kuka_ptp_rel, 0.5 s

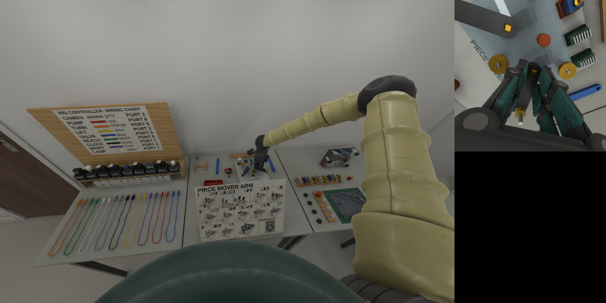R joints 108 33 32 99 -87 -42 8, 752 -274 73, 9 -7 -99, 77 -62 11, 19. Torso joints 783. Base. Head -5 45. Camera 131 -8 854, 70 -6 -71, -9 -100 0

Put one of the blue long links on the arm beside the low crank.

PTP_REL {A1 -0.08, A2 0.03, A3 0.00, A4 -0.08, A5 0.04, A6 0.07, A7 -0.10}
GRIP(33.5)
